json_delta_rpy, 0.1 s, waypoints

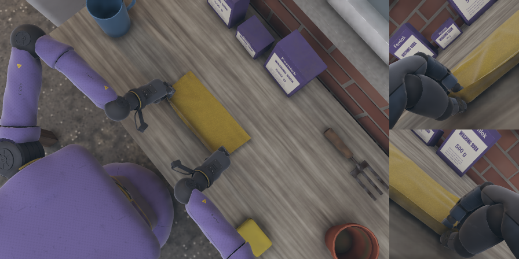R 560 -93 24, 26 0 -97, 97 0 26, 0, tips 17 27 105, 26 39 106, 7 39 106. L 554 171 22, 26 -1 -96, -96 1 -26, 0, tips 17 -32 106, 26 -45 107, 7 -45 107. Camera 472 -88 1041, 8 11 -99, 77 -64 -1

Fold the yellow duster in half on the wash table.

{"right": {"position": {"x": -1.6, "y": 0.2, "z": 0.3}, "rotation": {"roll": -0.2, "pitch": 1.5, "yaw": 0.0}, "grip": 0.08, "thumb": {"thumb_x": 0.0, "thumb_y": 0.7, "thumb_z": 0.0}, "index": {"index_x": 0.0, "index_y": 13.2, "index_z": 0.5}, "middle": {"middle_x": 0.0, "middle_y": 12.7, "middle_z": 0.5}}, "left": {"position": {"x": -2.2, "y": -0.1, "z": 0.6}, "rotation": {"roll": 0.1, "pitch": 0.5, "yaw": 0.0}, "grip": 0.04, "thumb": {"thumb_x": 0.0, "thumb_y": 3.5, "thumb_z": -1.1}, "index": {"index_x": 0.0, "index_y": -7.1, "index_z": -1.1}, "middle": {"middle_x": 0.0, "middle_y": -7.1, "middle_z": -1.1}}}
